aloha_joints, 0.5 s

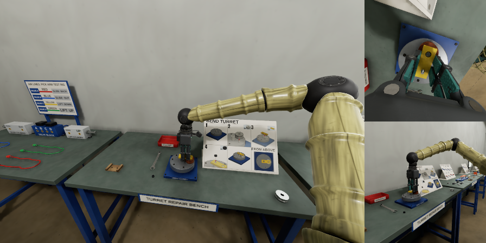R joints 138 44 44 112 -62 -71 -14, 675 -230 98, 1 0 -100, -90 44 -1, 30. Torso joints 506. Base. Camera 138 -30 532, 88 -29 -37, -32 -95 0
[2.404, 0.762, 0.769, 1.961, -1.087, -1.241, -0.237, 0.27, 0.506, 0.000, 0.000, 0.000]

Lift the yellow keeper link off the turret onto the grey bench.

[2.428, 0.762, 0.775, 1.952, -1.065, -1.264, -0.249, 0.00, 0.506, 0.000, 0.000, 0.000]
